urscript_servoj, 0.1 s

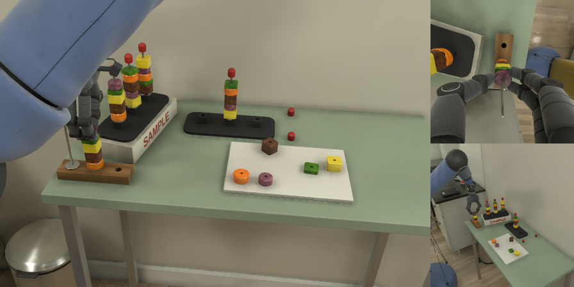R joints -32 137 36 137 -57 22 -5, 529 -283 133, -3 1 -100, -100 9 3, 23, tips 0 -24 176, 15 21 178, -15 20 178. Torso joints 605. Base. Camera -336 -565 674, 83 0 -56, 1 -100 1
servoj([-0.5615, 2.3871, 0.6206, 2.3853, -0.9898, 0.3834, -0.0840])
rq_move(217)
set_thumb([0.000, -0.024, 0.176])
set_index([0.015, 0.021, 0.178])
set_middle([-0.015, 0.020, 0.178])
set_torso([0.605])
set_base([0.000, 0.000, 0.0000])

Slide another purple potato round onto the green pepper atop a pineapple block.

servoj([-0.5615, 2.3859, 0.6199, 2.3851, -0.9898, 0.3823, -0.0851])
rq_move(242)
set_thumb([0.000, -0.020, 0.175])
set_index([0.015, 0.017, 0.177])
set_middle([-0.015, 0.017, 0.176])
set_base([0.000, 0.000, 0.0002])
